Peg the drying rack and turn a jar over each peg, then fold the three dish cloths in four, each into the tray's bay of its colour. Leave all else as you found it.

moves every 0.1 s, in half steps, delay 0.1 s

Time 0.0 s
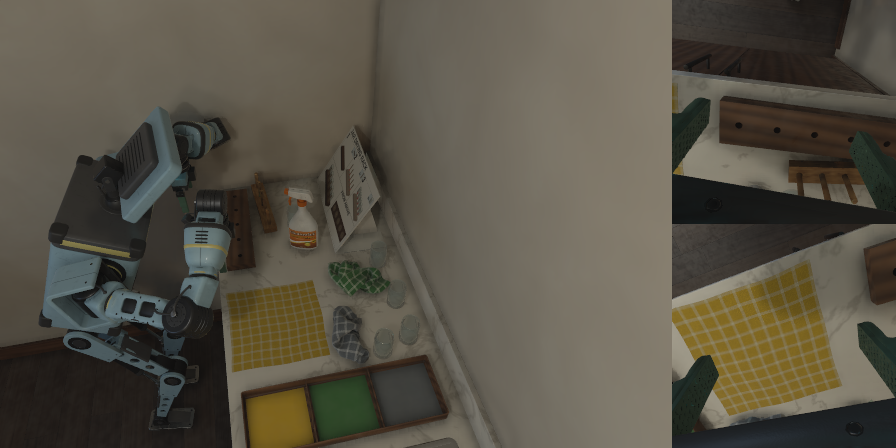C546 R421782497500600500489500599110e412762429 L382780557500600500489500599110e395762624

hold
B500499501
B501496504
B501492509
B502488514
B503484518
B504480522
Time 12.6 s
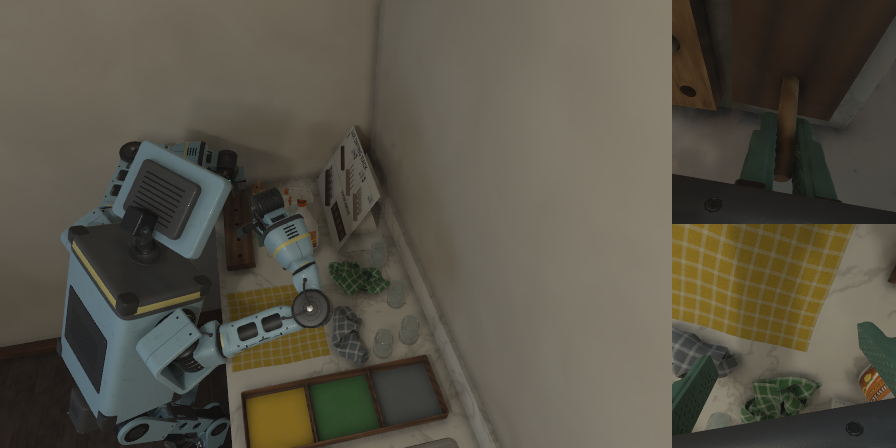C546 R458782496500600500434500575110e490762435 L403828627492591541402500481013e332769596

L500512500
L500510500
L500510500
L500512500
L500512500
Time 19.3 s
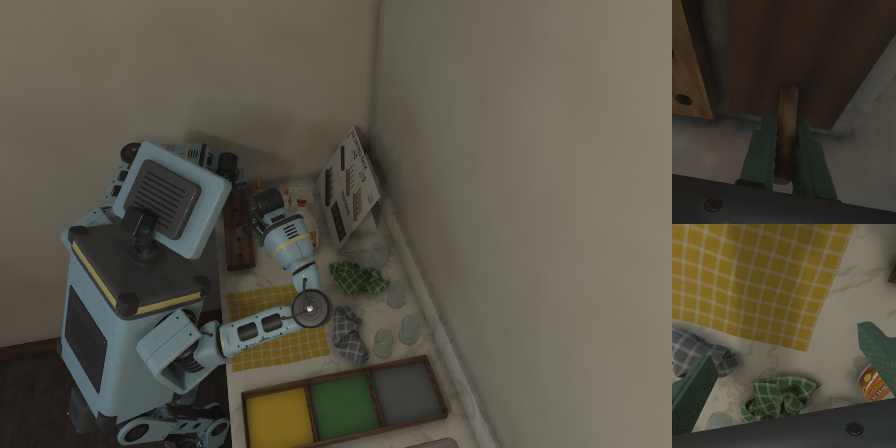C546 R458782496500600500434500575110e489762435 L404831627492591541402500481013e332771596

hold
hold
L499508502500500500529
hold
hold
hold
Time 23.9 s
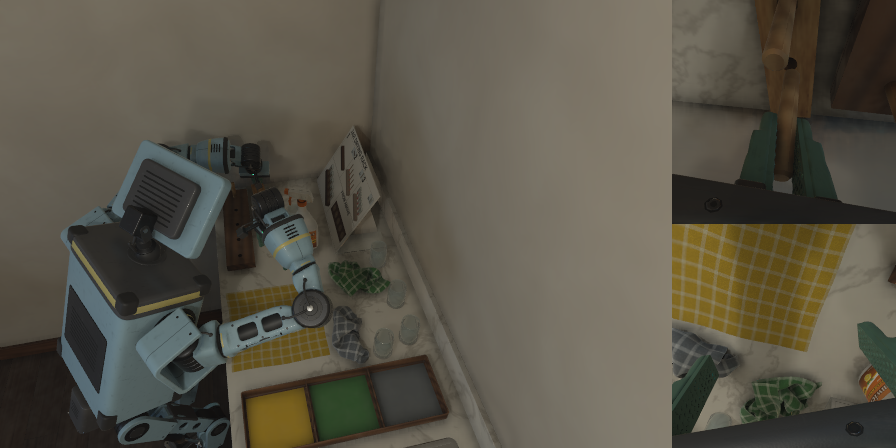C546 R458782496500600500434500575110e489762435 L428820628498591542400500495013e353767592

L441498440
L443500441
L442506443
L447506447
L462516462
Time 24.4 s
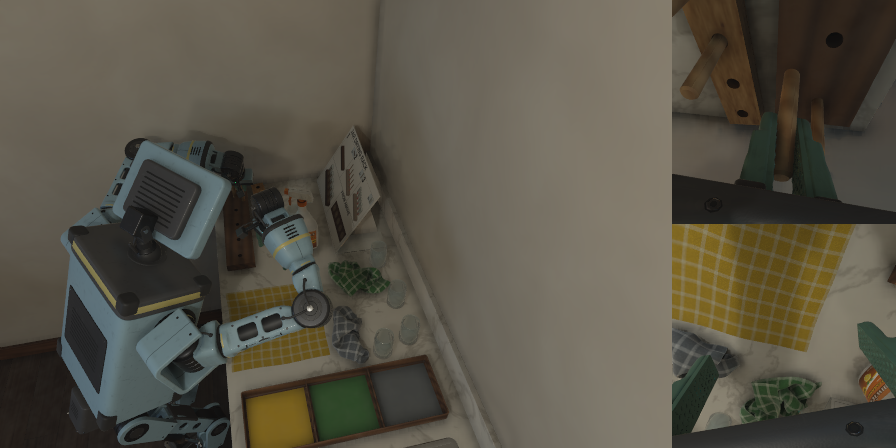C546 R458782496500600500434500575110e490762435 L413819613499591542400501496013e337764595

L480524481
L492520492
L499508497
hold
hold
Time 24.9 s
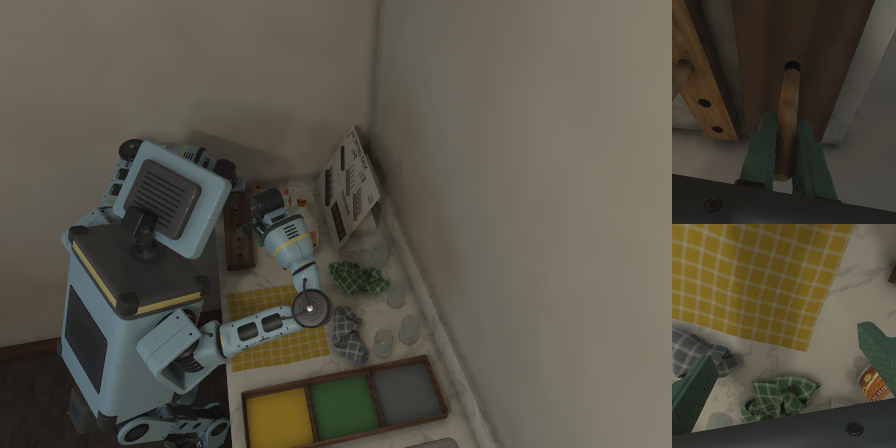C546 R458782496500600500434500575110e490762435 L408823607498591542400500495013e333766596

L500506500
L501512503
L501514503
L500512500
L501510498
L500510500
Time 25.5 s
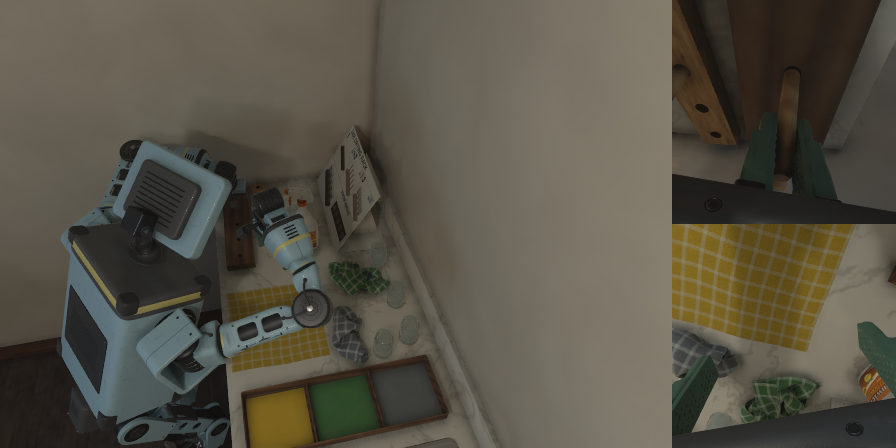C546 R458782496500600500434500575110e490762435 L408825607498591542400500495013e333767596

L500512500e500498500
L498516499
L500516500
L500518500
L502514501
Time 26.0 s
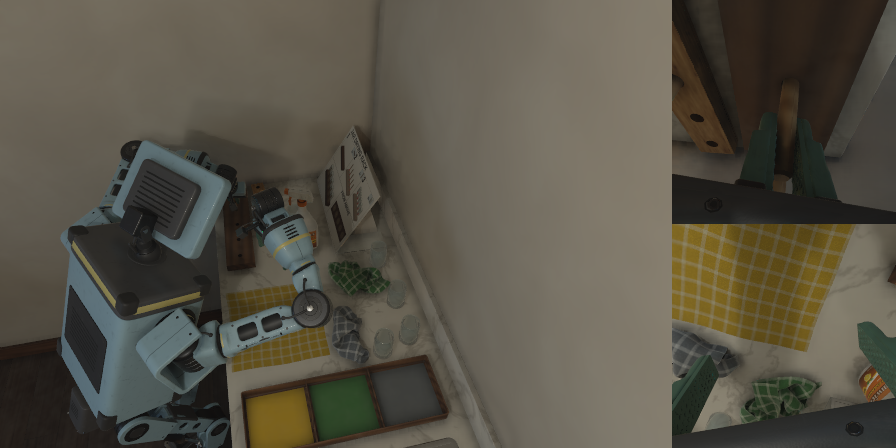C546 R458782496500600500434500575110e489762435 L408829607498591542400500495013e333768596

L500514500
L500514500
L500520500
L499526502
L499530502
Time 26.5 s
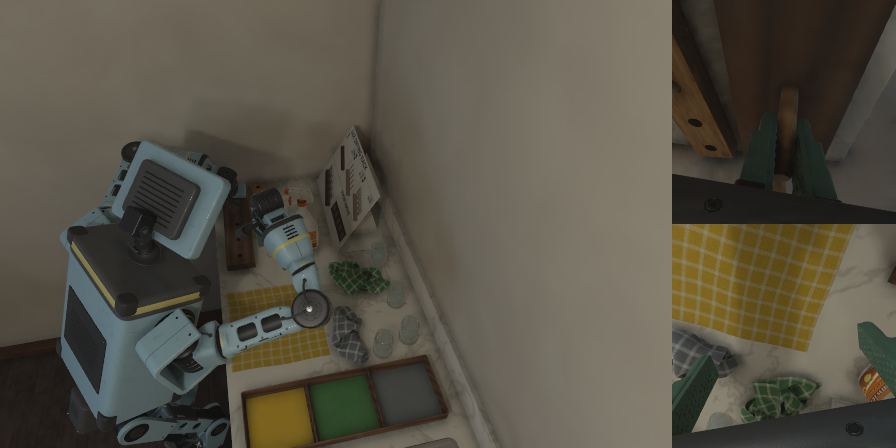C546 R458782496500600500434500575110e489762435 L408830607498590543400500495013e334769596

L499532502
hold
hold
L499526502
L499520502
L499512502
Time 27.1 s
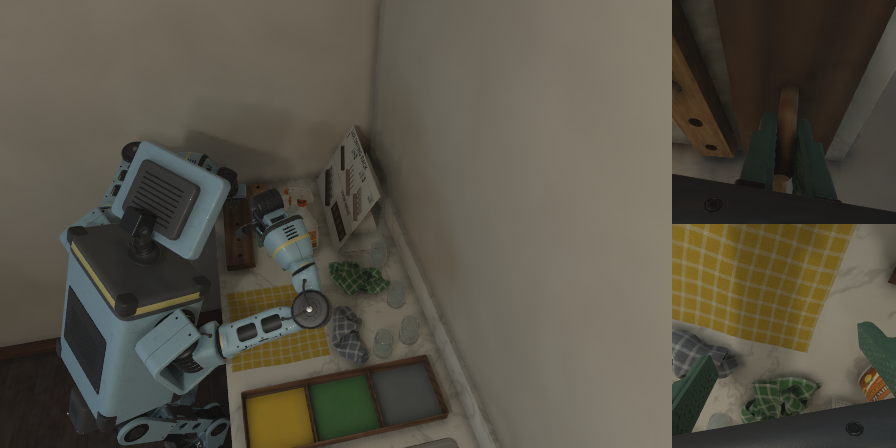C546 R458782496500600500434500575110e490762435 L408830607498590543400500495013e334769596

L499506502
L499500502
L499496502
hold
L500496500
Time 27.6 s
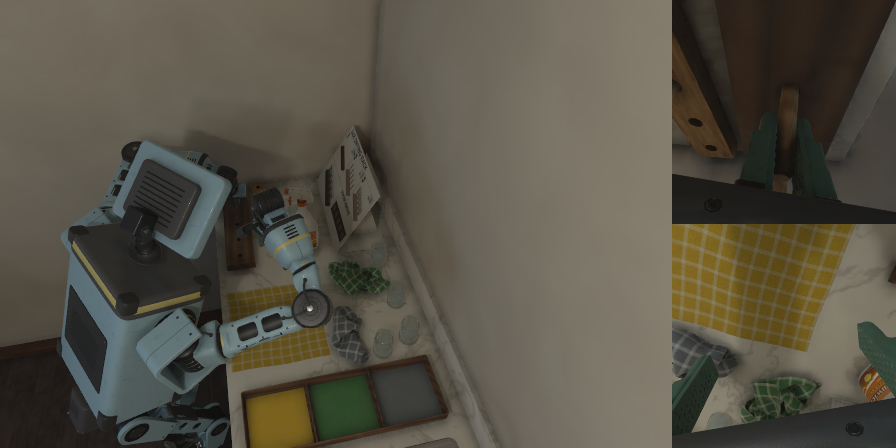C546 R458782496500600500434500575110e490762435 L408830607498591542400500495013e333769596

hold
hold
L500504500
L500508500
L500510500
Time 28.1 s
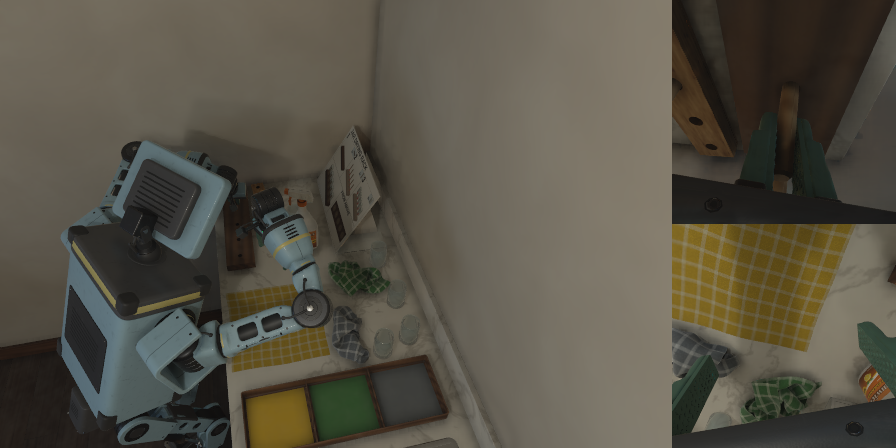C546 R458782496500600500434500575110e489762435 L408830607498591542400500495013e333769596

L500510500
L500510500
hold
hold
L500510500499500502529
hold
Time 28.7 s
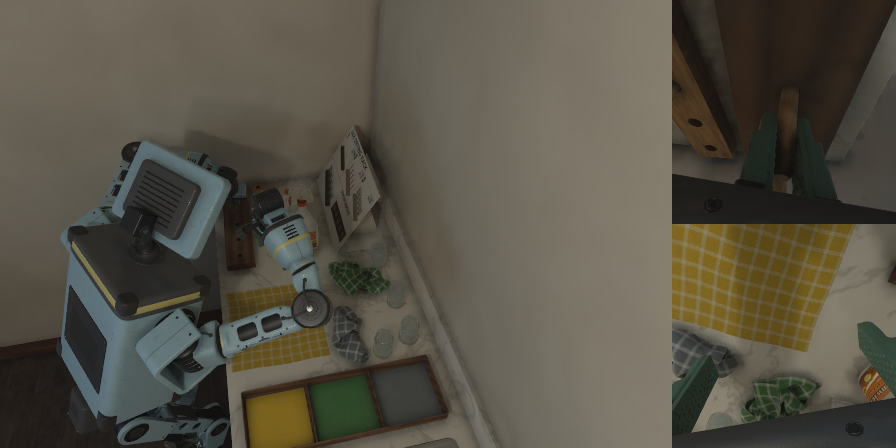C546 R458782496500600500434500575110e489762435 L408830607498591542400500495013e334769596

hold
hold
hold
hold
hold
hold
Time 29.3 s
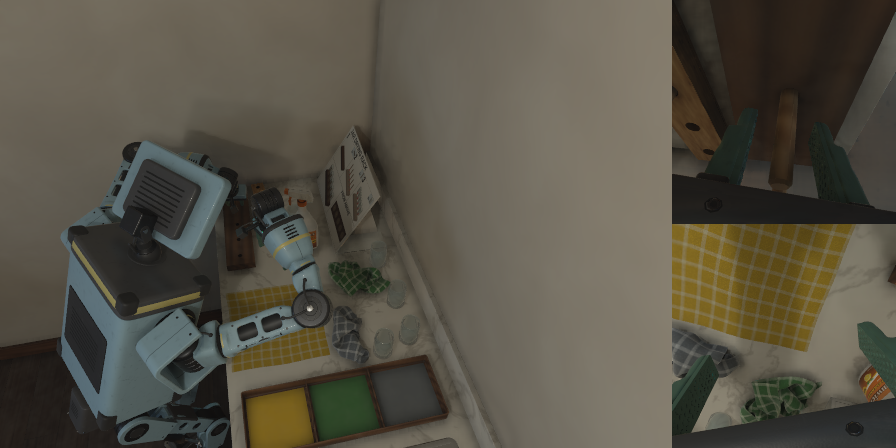C546 R458782496500600500434500575110e489762435 L408832607498591542400499495042e334769596

L498474495
L498446488
L501434487e497466492
L506438492500502500500
L526448500500506500500
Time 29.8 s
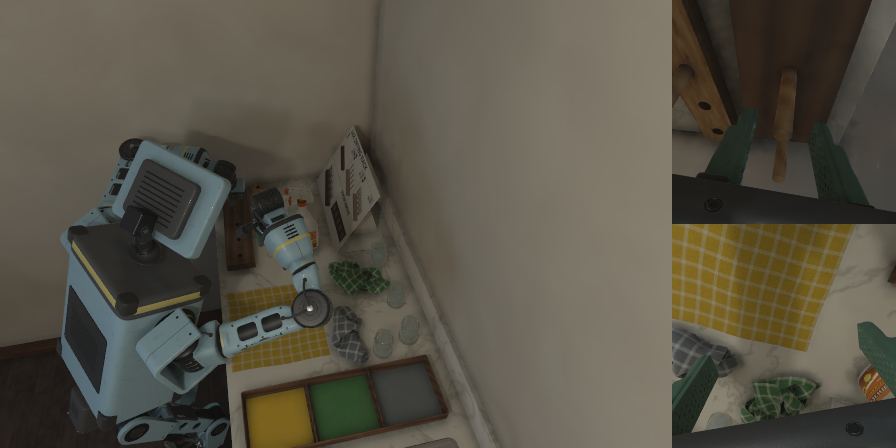C546 R458782496500600500434500575110e489762435 L408820605498591542400500496042e333765595

L551460509500512500500
L573478518500516500500
L584496523500518500500
L583512525500520500500
L572522524501518498500
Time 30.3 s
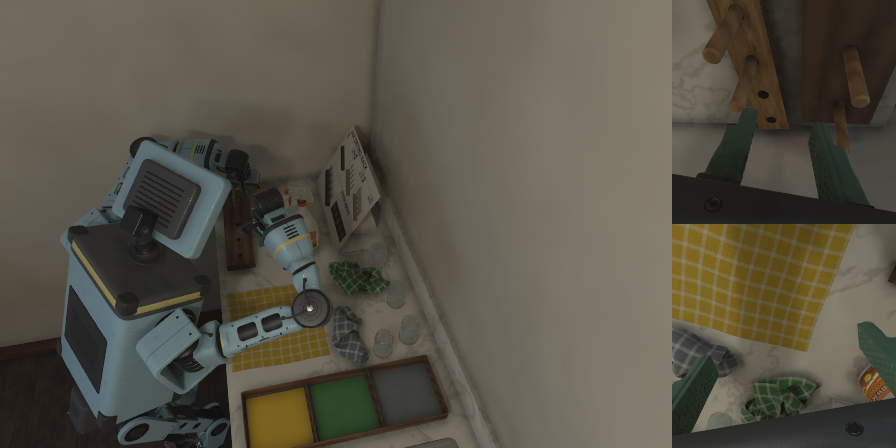C546 R458782496500600500434500575110e489762435 L425814609503591542400500509042e344762593

L549540523501512498500
L526552520
L509558519
L502554516
L500544515e504514502
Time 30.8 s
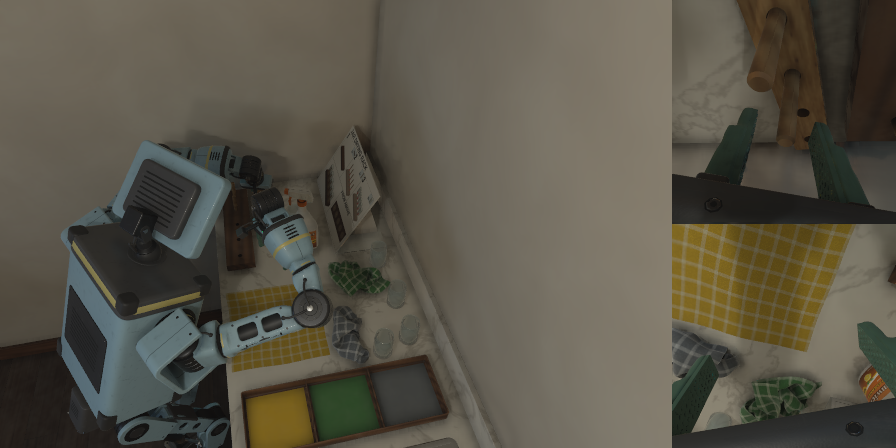C546 R458782496500600500434500575110e489762435 L434826615507591541401500516042e353768592

L502530512
L502516505
hold
hold
hold
L500500500500502500460
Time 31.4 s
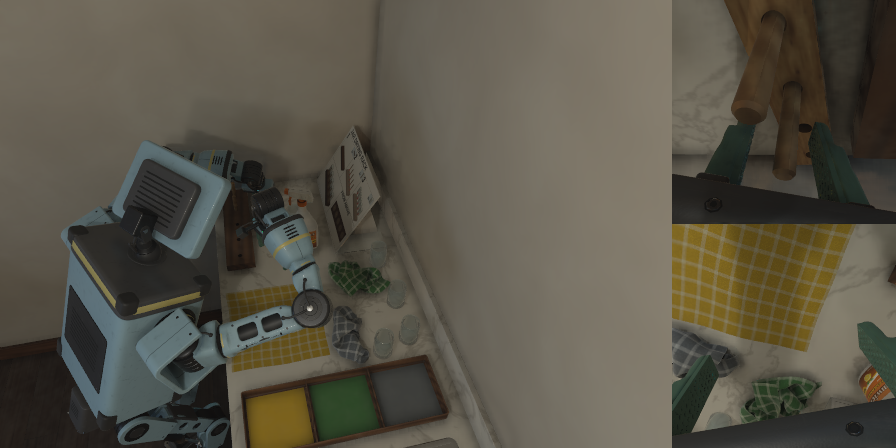C546 R458782496500600500434500575110e490762435 L434831617507591542401500516042e354771592

L500500500500502500460
L499500502500500500467
hold
L500500500
hold
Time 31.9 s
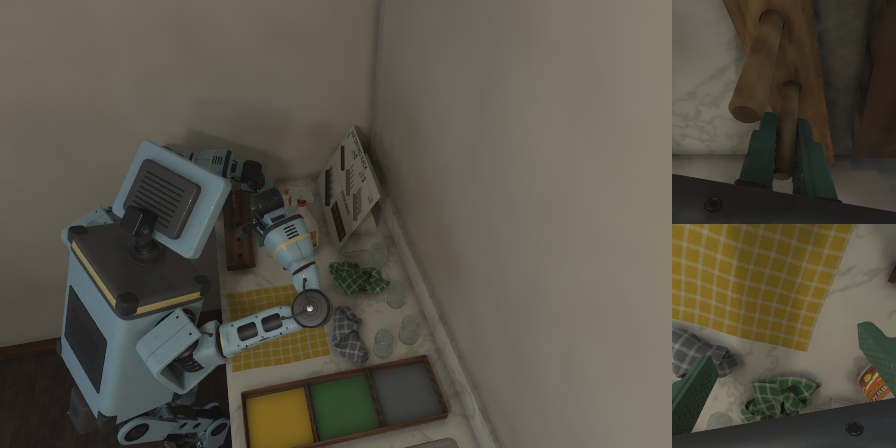C546 R458782496500600500434500575110e490762435 L434831617507591542401500516013e354771592

hold
hold
L500490500
L500478500
L501472498
L499470497
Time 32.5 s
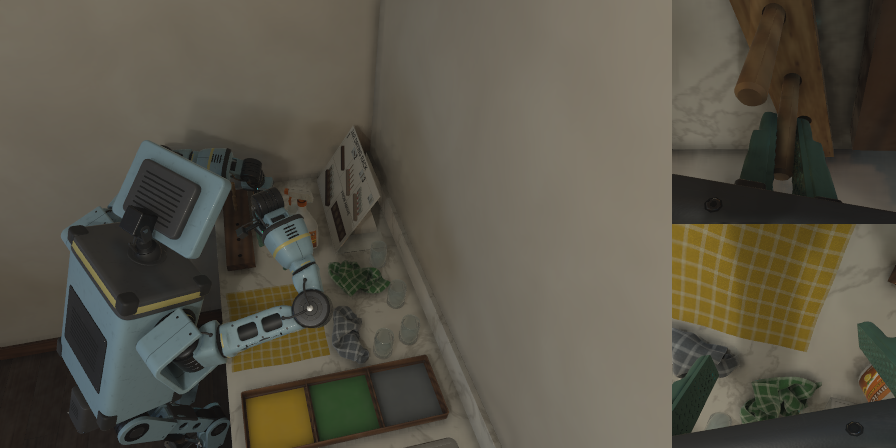C546 R458782496500600500434500575110e490762435 L434828617507591542401500516013e354769592

L495460496
L491454490
L476466470
L461484449
L452496440
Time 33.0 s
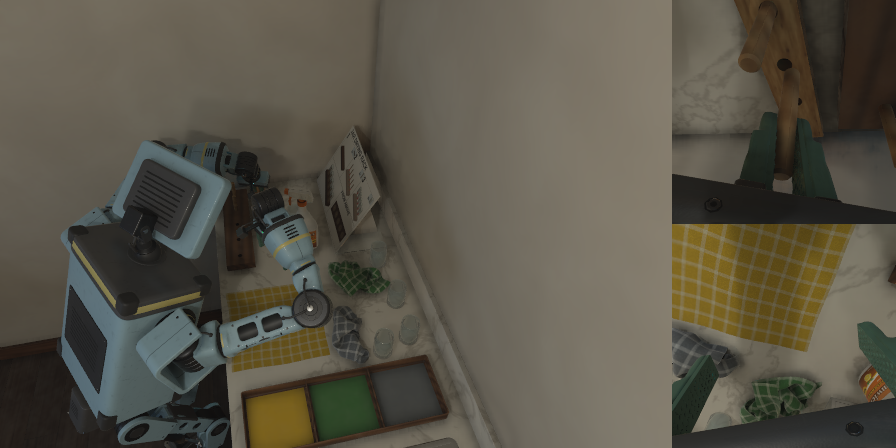C546 R458782496500600500434500575110e490762435 L431819612507591542401500517013e351765592

L450500439
L451504438
L452504434e473488502
L453504437
L457504443
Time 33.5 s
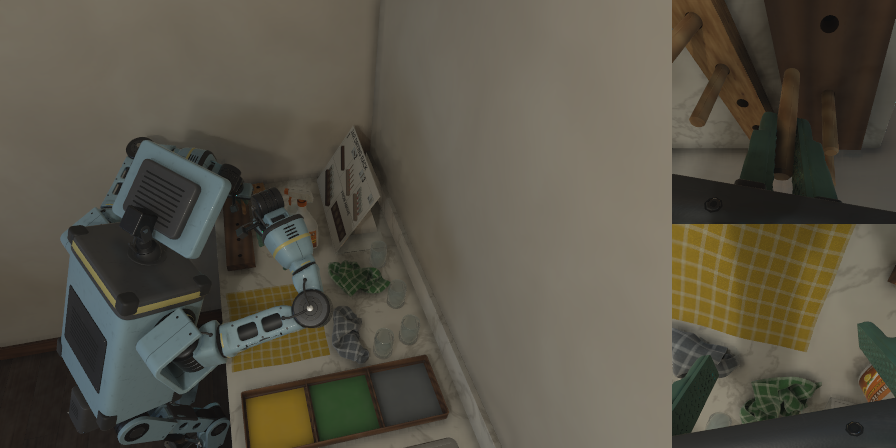C546 R458782496500600500434500575110e490762435 L417819595508590542401500517013e341763594

L471514461
L486522481
L496518494
hold
hold
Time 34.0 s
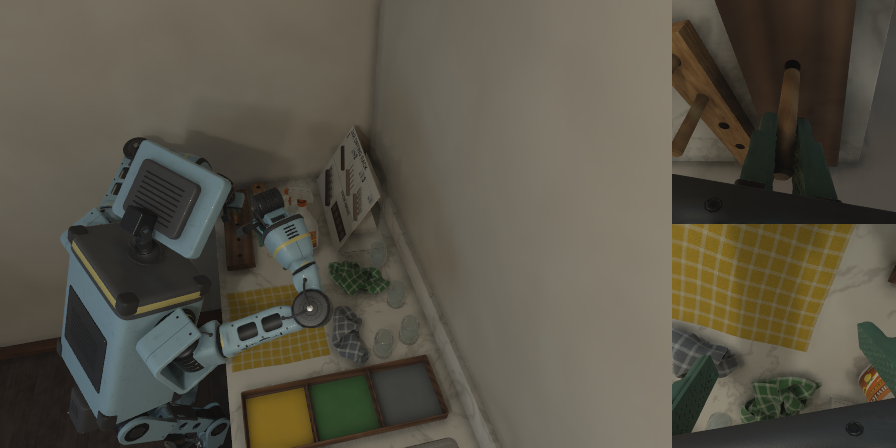C546 R458782496500600500434500575110e490762435 L412822588507591542401500516013e338763595

hold
L502508501
L502514501
L502514501
L501512503
L499510502
L500512500
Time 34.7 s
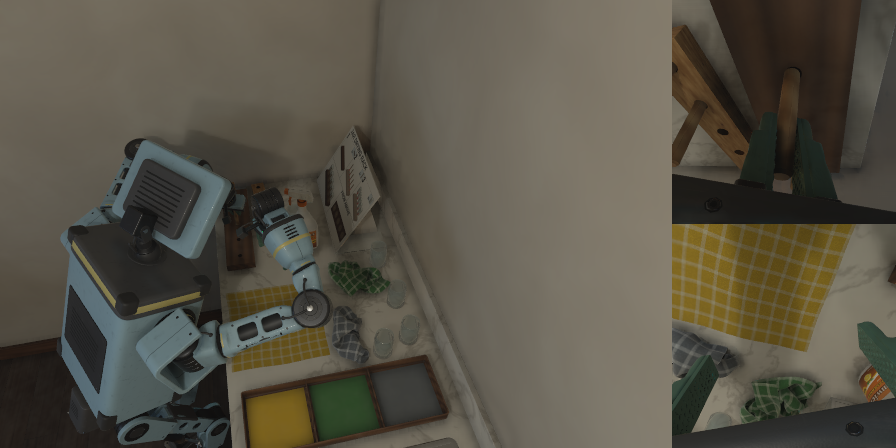C546 R458782496500600500434500575110e490762435 L412825588507591542401500516013e338765595

L500516500
L500516500
L500516500
L502516501
L502514501
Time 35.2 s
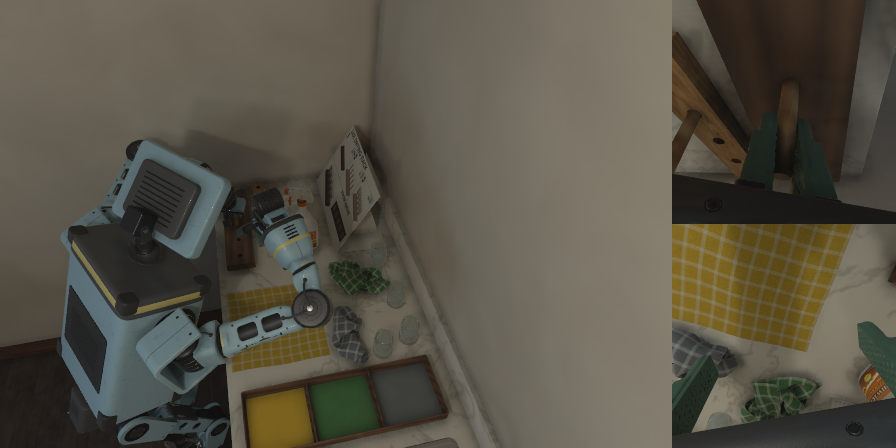C546 R458782496500600500434500575110e490762435 L412829588507591542401500516013e339767595

L502514501
L500518500
L500522500
hold
hold
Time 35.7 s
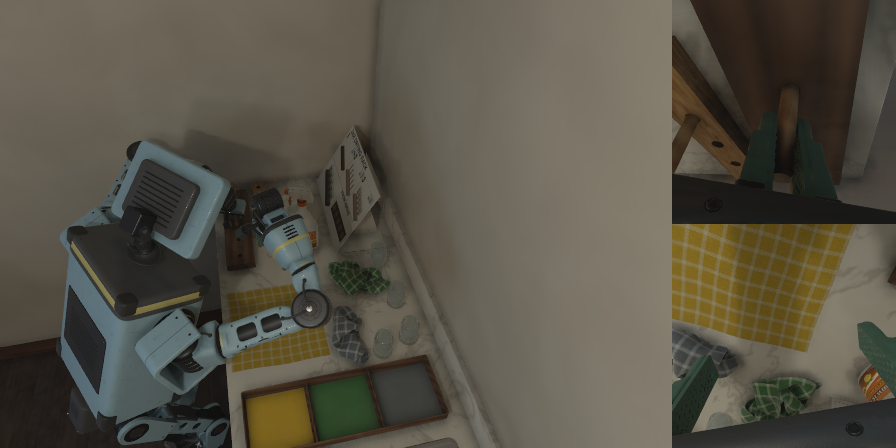C546 R458782496500600500434500575110e489762435 L412830588507590543401500516013e339768595

L500514500
L500508500497500501529
L500506500
L500504500
hold
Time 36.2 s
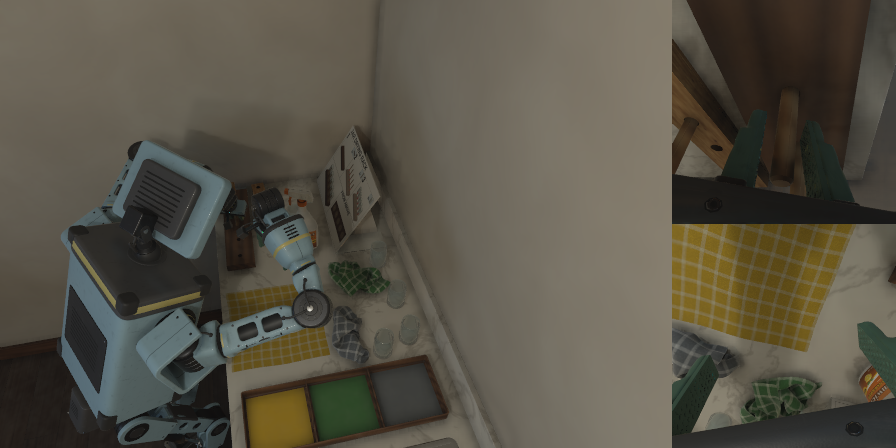C546 R458782496500600500434500575110e490762435 L412831588506591542401499516036e339768595

hold
hold
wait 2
L500476496
L499452491
L498442488e494466493
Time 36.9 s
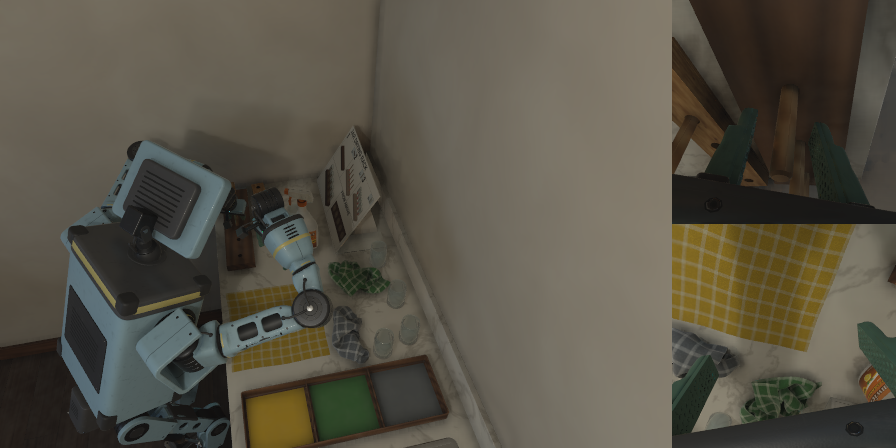C546 R458782496500600500434500575110e489762435 L412827587507591542401500516042e339766595

L499444491
L513446499500504500500
L532452512500508500500
L553474525500514500500
L568494535500518500500
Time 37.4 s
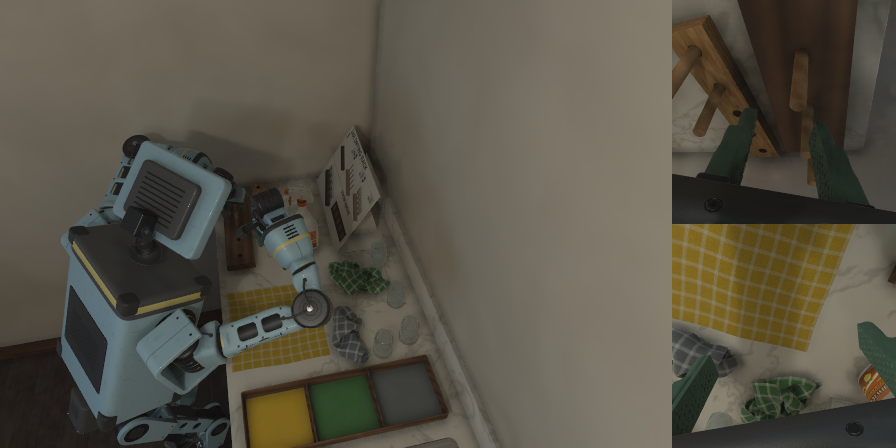C546 R458782496500600500434500575110e490762435 L415814587508591542402500519042e340760593

L572504540500518500500
L570506539500518500500
L560518537500516500500e538508492
L549532532501512498500
L531544524501508498500
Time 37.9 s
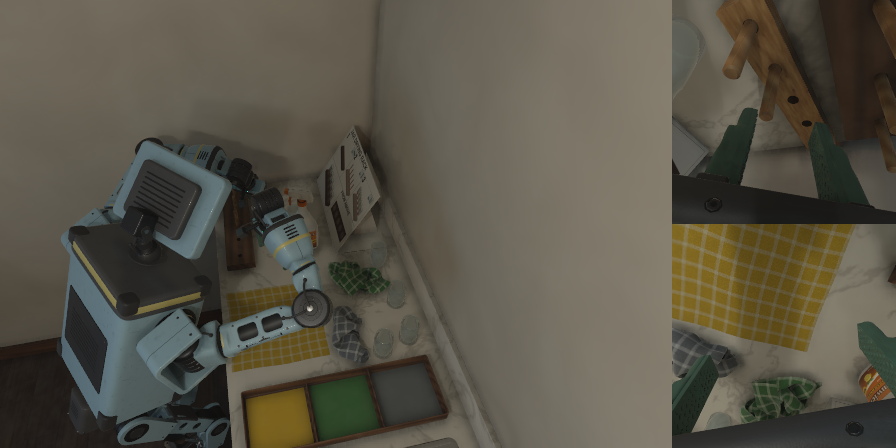C546 R458782496500600500434500575110e489762435 L433815597514591539406499535042e350762591

L516554518
L508552517
L503550514
L502540512
L502530512
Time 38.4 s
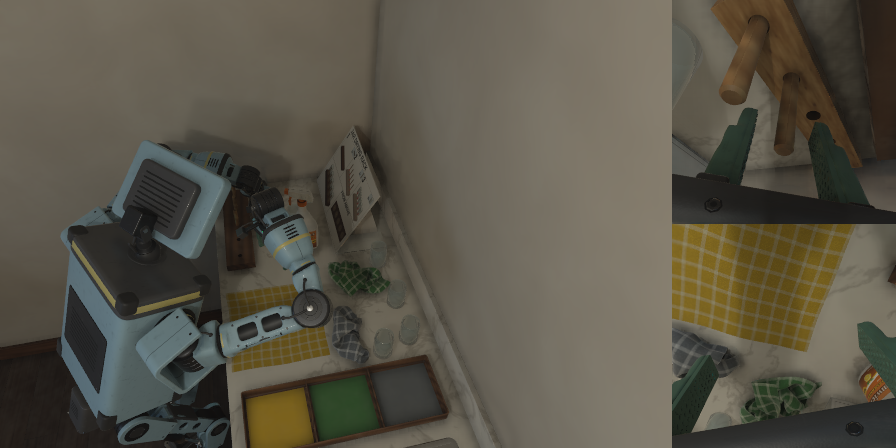C546 R458782496500600500434500575110e489762435 L438829602516591539408500538042e354769592

hold
L502504501
hold
L500500500
L498500499500500500460
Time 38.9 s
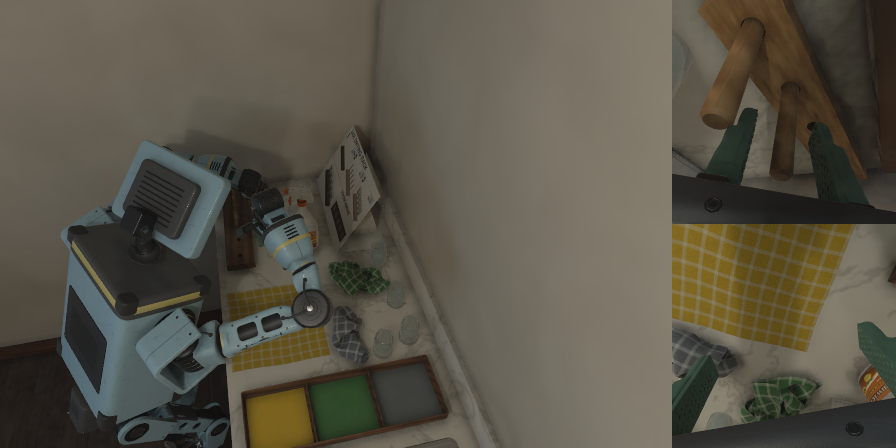C546 R458782496500600500434500575110e489762435 L439832603516591539408500538042e354770592

L500500500500500500460
L500500500500500500460
hold
hold
hold
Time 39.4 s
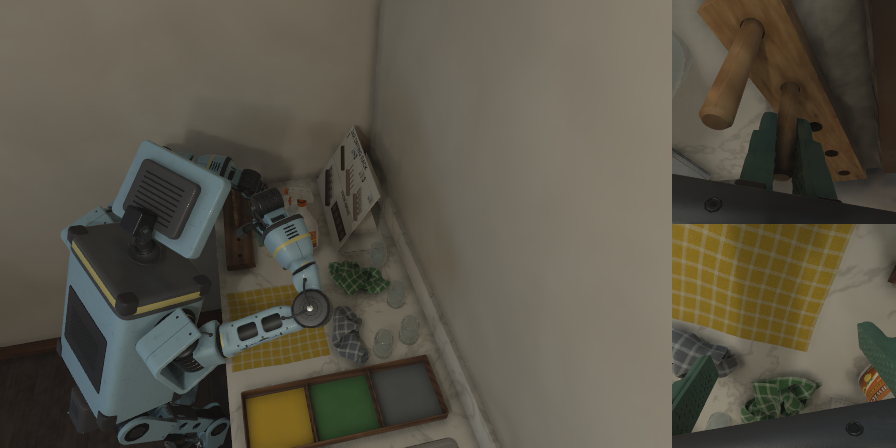C546 R458782496500600500434500575110e489762435 L439832603516591539408500538013e354770592

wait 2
L500490500
L499478502
L501466503
L500462500
L493456491
L483454478
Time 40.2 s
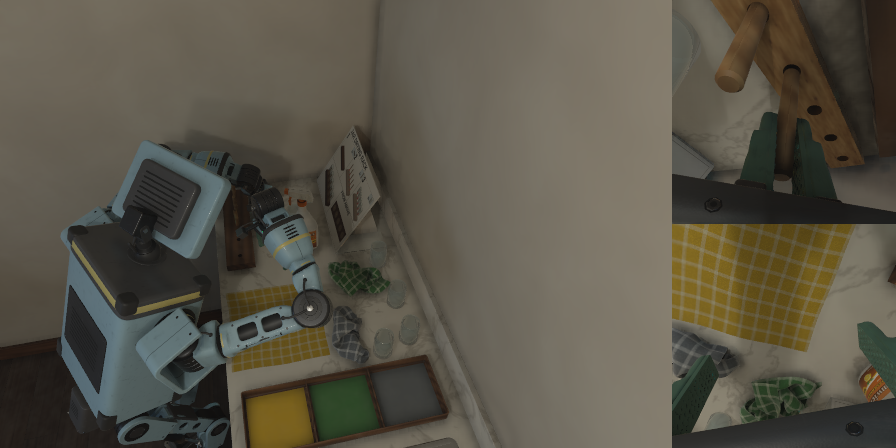C546 R458782496500600500434500575110e489762435 L439825604516591539408500538013e353768592

L473468456
L462488436e480480502
L455500427
L453500426
L453504428
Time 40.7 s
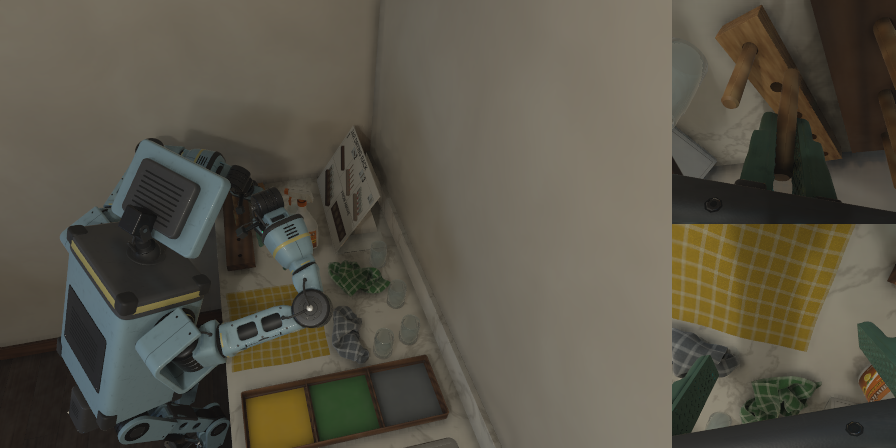C546 R458781496500600500434500575110e489761435 L431818590517590539408500538013e348762592

L454500430
L456502429
L461504433e504490495
L474514454e509494495
L486524477
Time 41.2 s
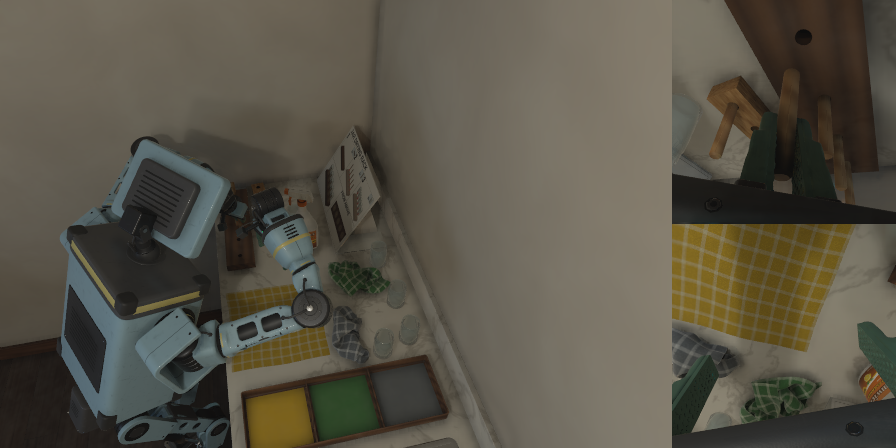C546 R458782496500600500434500575110e489762435 L419819571517591539408500538013e346761592

L496518494
hold
L500502500
hold
hold
L501506498
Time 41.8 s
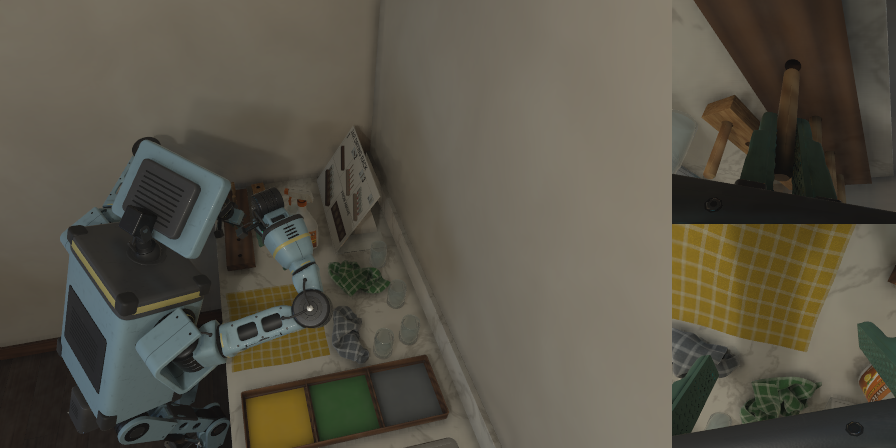C546 R458782496500600500434500575110e489762435 L417823568516591539408500538013e347761592

L499512497
L499514497
L501512498
L501510498
L500512500
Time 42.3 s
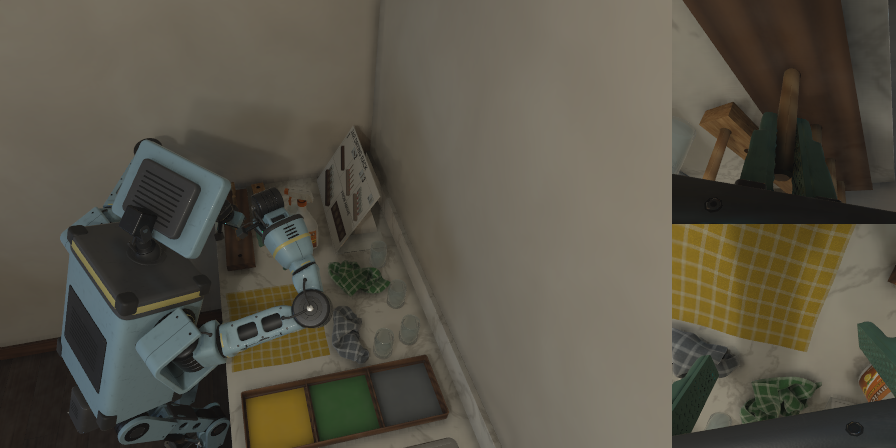C546 R458782496500600500434500575110e489762435 L417825568516591539408500538013e347763593

L499516497
L501518498
L501518498
L501516498
L501514498
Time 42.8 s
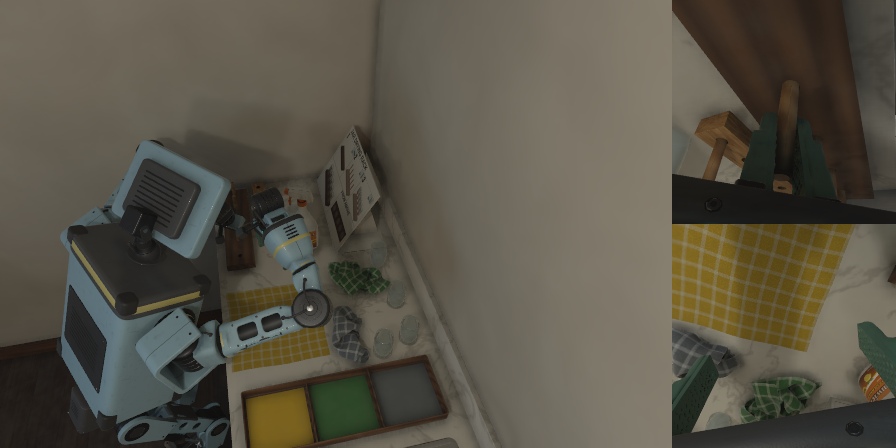C546 R458782496500600500434500575110e489762435 L417830568516591539408500538013e348765593

L501514498
L501516498
L500520500
L500522500
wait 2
L500514500
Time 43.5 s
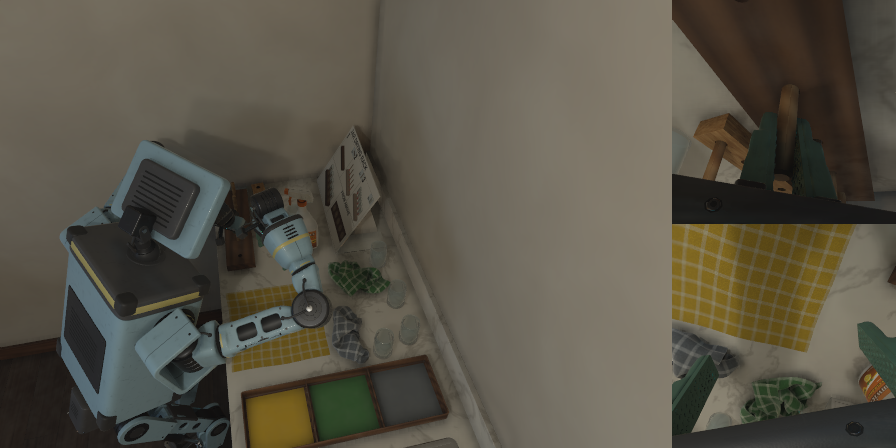C546 R458782496500600500434500575110e489762435 L417830568516590540408500538013e349766593

L501506498497500501529
hold
L502500501
hold
hold
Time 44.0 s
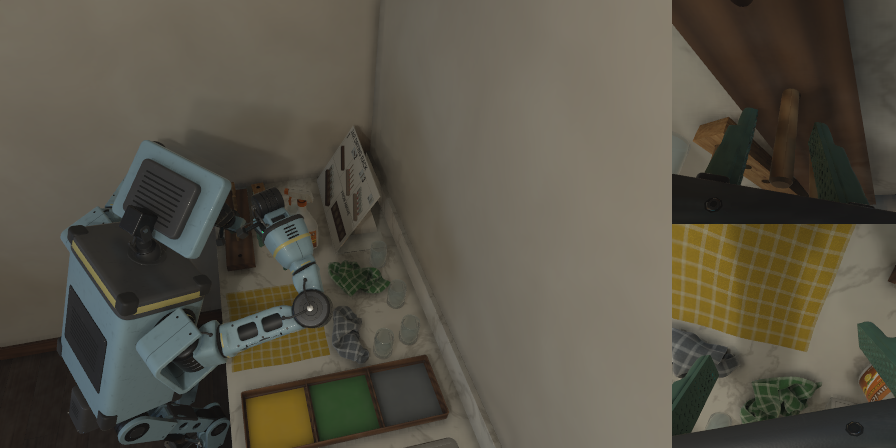C546 R458782496500600500434500575110e489762435 L417831567516591539408500538042e349766593

hold
hold
L499474497
L498450495
L498438490e495464491
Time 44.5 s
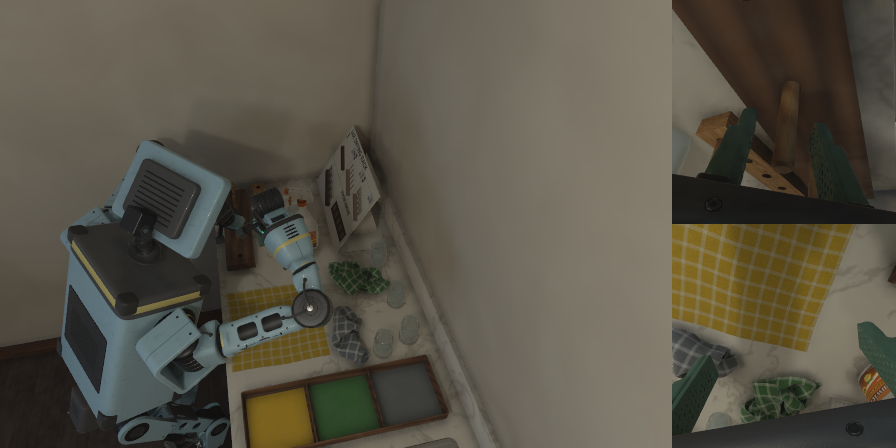C546 R458782496500600500434500575110e489762435 L417827567516591539408500538042e348765593

L499442493e492462492
L513448505500504500500
L532458522500508500500
L549482538499510502500
L562496548500512500500
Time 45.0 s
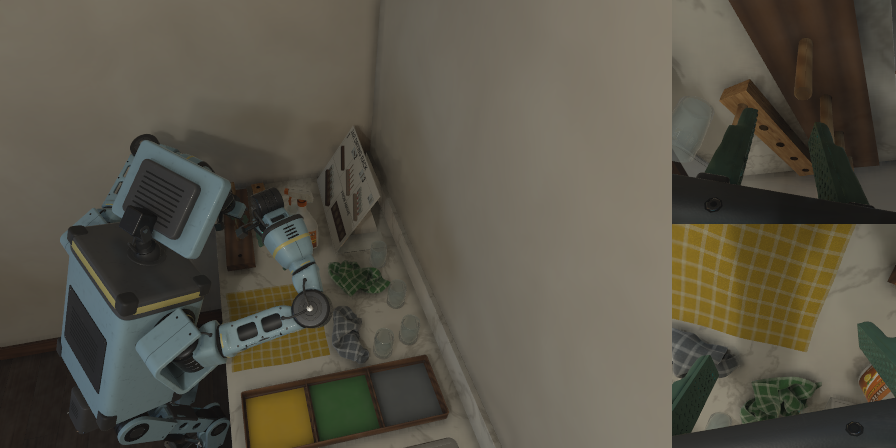C546 R458782496500600500434500575110e489762435 L421814569518591538409500542042e347758591

L566504554500514500500
L563506555500514500500
L558514553503512499500
L551526548503508499500
L535540535501506498500e518518499
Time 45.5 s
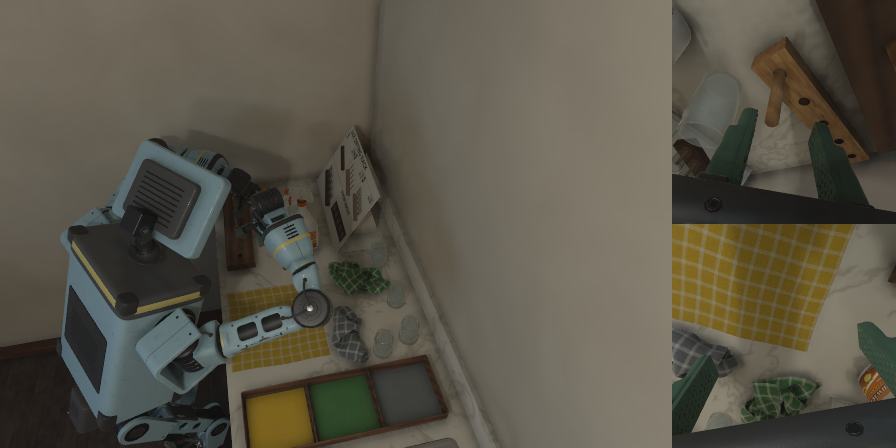C546 R458782496500600500434500575110e489762435 L439817585521591536415499552042e354763590

L521550522
L511552515
L508550512
L506542511500500500500
L507530509
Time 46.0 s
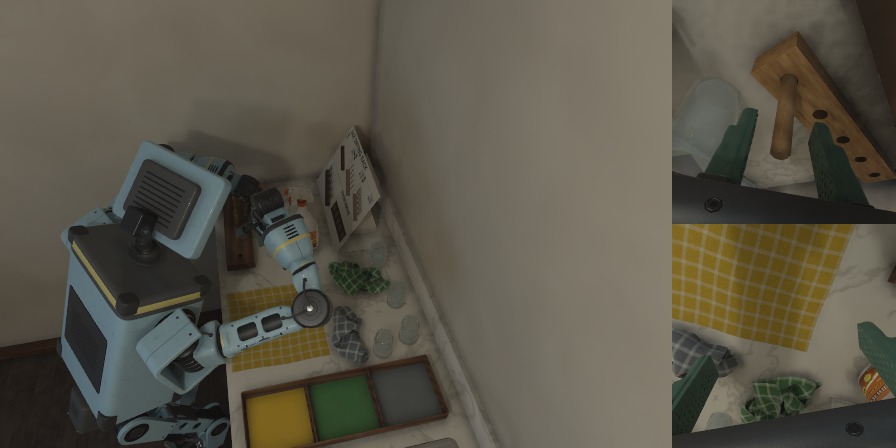C546 R458782496500600500434500575110e490762435 L442829589523591536415500553042e356768591

L504514506
L502504501
hold
hold
L500500500500500500460
L500500500500500500460
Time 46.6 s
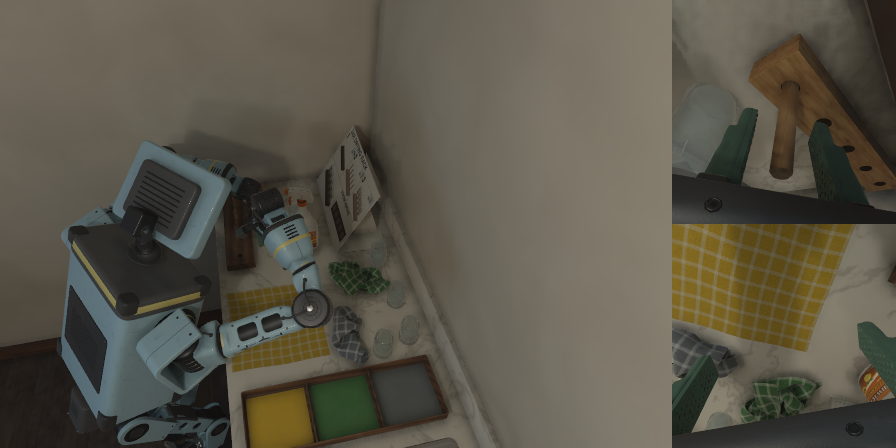C546 R458782496500600500434500575110e490762435 L443831590522591536415500553042e357770591

L500500500500500500461
hold
hold
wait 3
L500490500
L500478500
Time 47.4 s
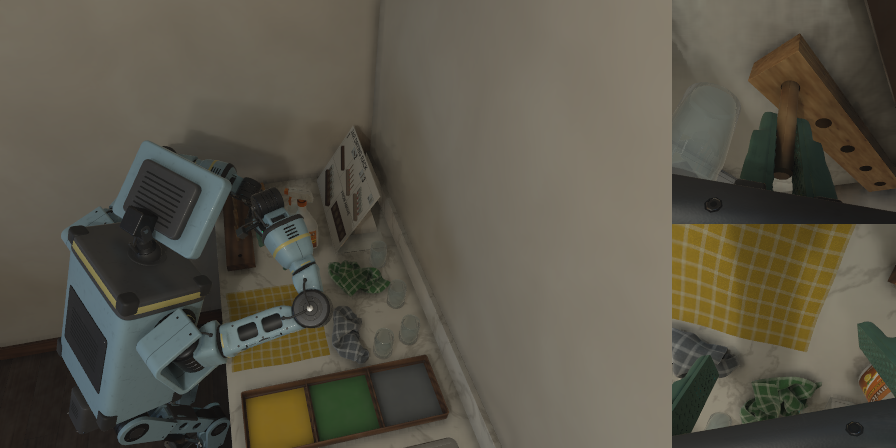C546 R458782496500600500434500575110e490762435 L443831590522591536415500553013e357770591

L502470501
L500466500
L499458493
L492456483
L479468463
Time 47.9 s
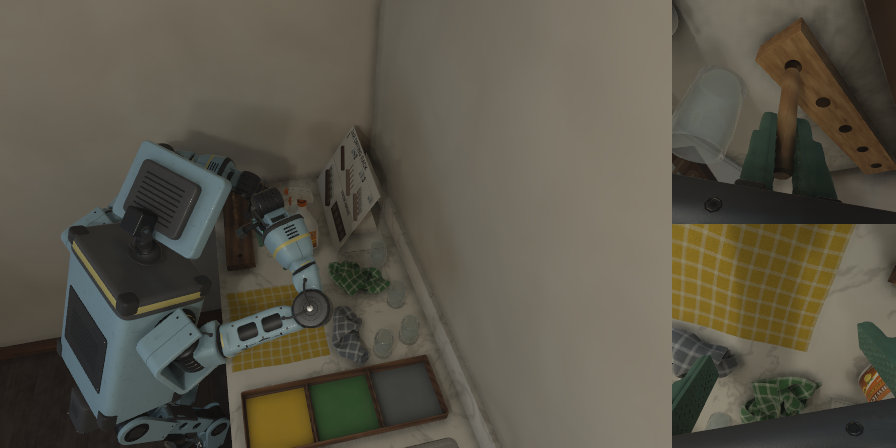C546 R458782496500600500434500575110e490762435 L443823590523591536416500554013e357766590

L469486441
L463496430e490480498
L459498428
L459500428
L461502429
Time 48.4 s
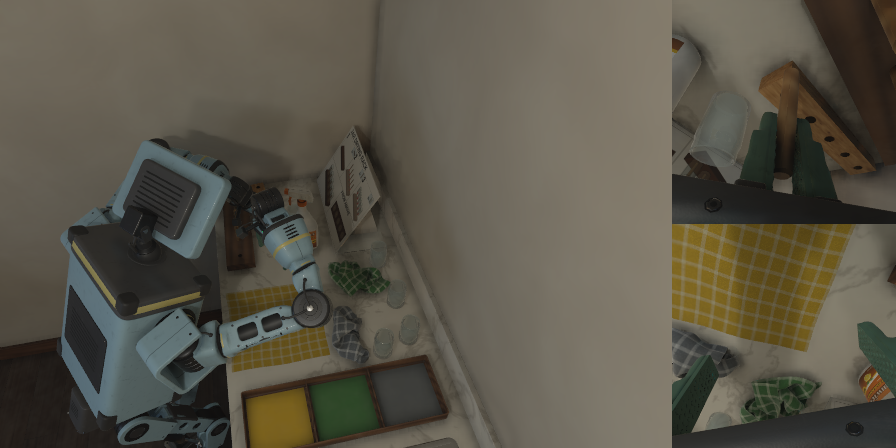C546 R458782496500600500434500575110e489762435 L435818574523590536416500554013e354761590

L463500430
L463500430
L463504430
L466508433
L478516456
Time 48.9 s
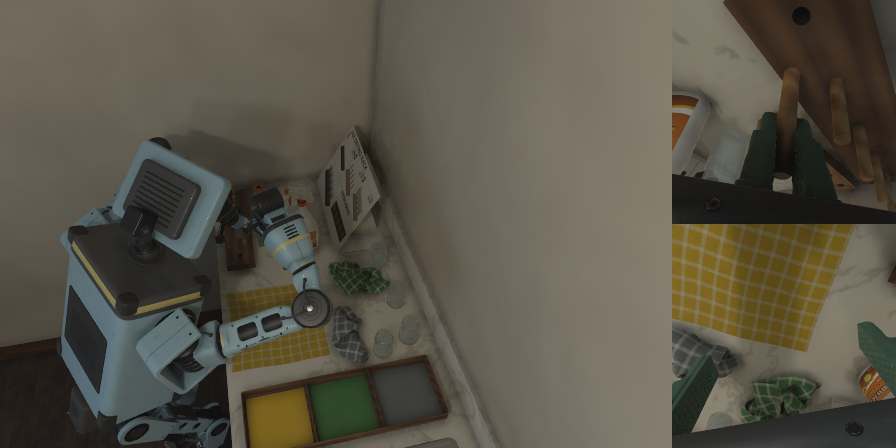C546 R458782496500600500434500575110e489762435 L424819555523590536415500553013e357759588

L489524480e513504495
L496518494e505500498
hold
hold
hold
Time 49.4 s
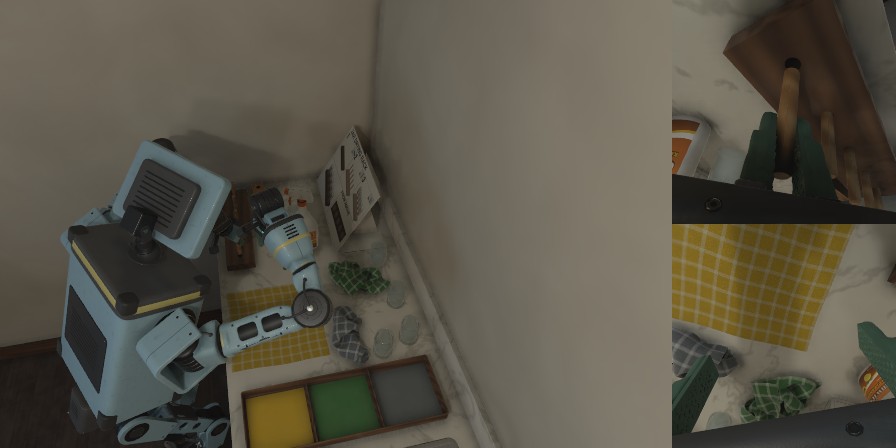C546 R458782496500600500434500575110e489762435 L421822548523591536415500553013e360759587

L501506498
L501512498
L501514498
L503510499
L501510498
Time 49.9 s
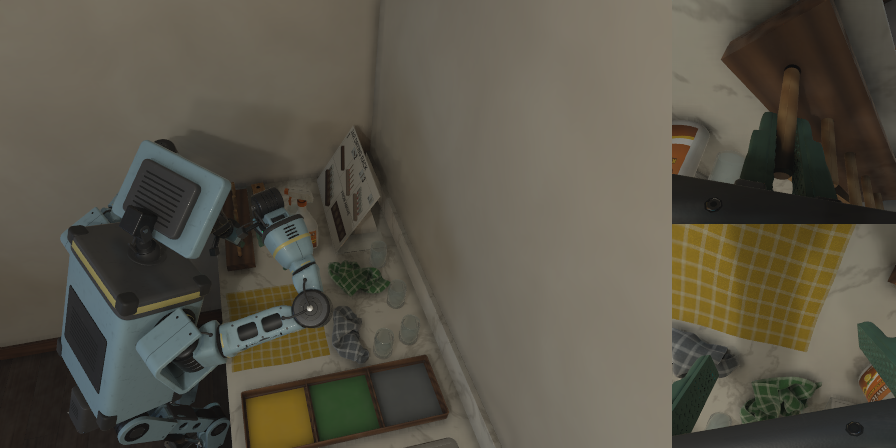C546 R458782496500600500434500575110e489762435 L421825548522591536416500553013e361760587

L501512498
L502518501
L502518501
L500518500
L500516500
